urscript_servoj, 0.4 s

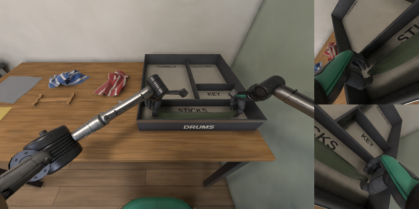R joints 41 65 -46 96 50 -64 26, 515 -387 54, -16 -14 -98, 99 -2 -16, 29, tips 15 25 124, 21 68 125, 4 69 125, -12 69 122, -27 71 109. L joints 51 13 -59 89 19 -93 52, 514 12 55, -17 13 -98, -99 -2 17, 27, tips 15 -26 124, 21 -68 125, 4 -68 125, -13 -68 122, -27 -71 109. Torso joints 282. Base. Head 0 43. Camera 120 0 535, 67 0 -74, 0 -100 0
servoj([0.7141, 1.1413, -0.7986, 1.6827, 0.8771, -1.1119, 0.4618]) # right
rq_move(178) # right
set_thumb([0.015, 0.025, 0.124]) # right
set_index([0.021, 0.068, 0.125]) # right
set_middle([0.004, 0.069, 0.125]) # right
set_ring([-0.012, 0.069, 0.122]) # right
set_little([-0.027, 0.071, 0.109]) # right
servoj([0.8972, 0.2327, -1.0326, 1.5458, 0.3372, -1.6285, 0.9162]) # left
rq_move(184) # left
set_thumb([0.015, -0.026, 0.124]) # left
set_index([0.021, -0.068, 0.125]) # left
set_middle([0.004, -0.068, 0.125]) # left
set_ring([-0.013, -0.068, 0.122]) # left
set_little([-0.027, -0.071, 0.109]) # left
set_torso([0.282])
set_base([0.000, 0.000, 0.0000])
set_head([-0.0010, 0.7491])

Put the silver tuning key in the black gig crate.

servoj([0.6986, 1.2169, -0.7559, 1.7645, 0.9129, -1.0761, 0.4836]) # right
set_thumb([0.015, 0.024, 0.124]) # right
set_index([0.021, 0.069, 0.126]) # right
servoj([0.9075, 0.2627, -1.0206, 1.6495, 0.3112, -1.6621, 0.9292]) # left
rq_move(181) # left
set_thumb([0.015, -0.025, 0.124]) # left
set_middle([0.004, -0.069, 0.125]) # left
set_ring([-0.013, -0.069, 0.122]) # left
